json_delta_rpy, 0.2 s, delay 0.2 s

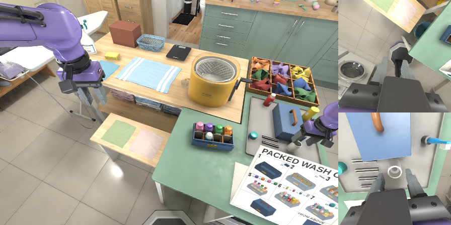R 462 -624 93, 1 0 -100, -26 -97 0, 52. L 449 226 391, 0 -1 -100, 0 -100 1, 35. Base. Head 0 52. Camera 125 0 740, 62 0 -79, 0 -100 0

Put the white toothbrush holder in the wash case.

{"right": {"position": {"x": 0.1, "y": 0.7, "z": -5.5}, "rotation": {"roll": 0.1, "pitch": 0.1, "yaw": -0.5}}}
